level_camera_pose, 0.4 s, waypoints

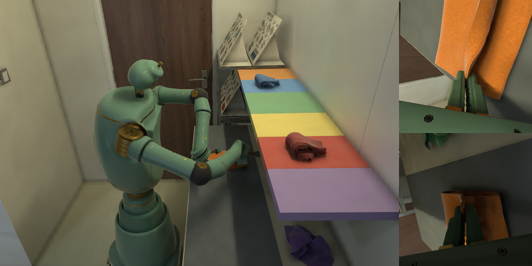R 196 867 1281, 18 68 71, 9 70 -70, 5. L -16 868 1266, 1 70 72, 2 72 -70, 5. Base. Camera 1767, -2 49 87, 100 3 0
R549717570518568571509570430005 L496717566501570572502572430005 B500500500

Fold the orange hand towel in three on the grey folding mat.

R549717571517567572508572431005 L496717566502568573501573432005
